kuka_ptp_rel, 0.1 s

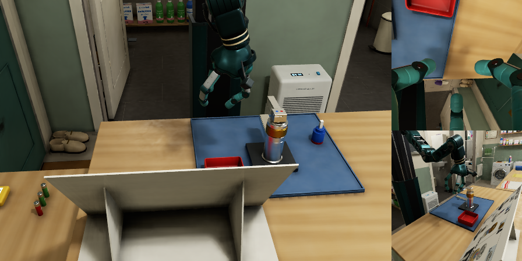R joints 16 48 60 21 -109 104, 576 -160 1089, -19 -30 -94, -35 -87 35, 57, tips 0 -40 152, 31 18 152, -30 18 152. Torso joints 844. Base. Camera 1336 -332 1546, -80 13 -58, 16 99 0

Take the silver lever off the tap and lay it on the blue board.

PTP_REL {A1 -2.11, A2 -1.16, A3 3.14, A4 -0.58, A5 2.41, A6 7.43}
GRIP(62.0)
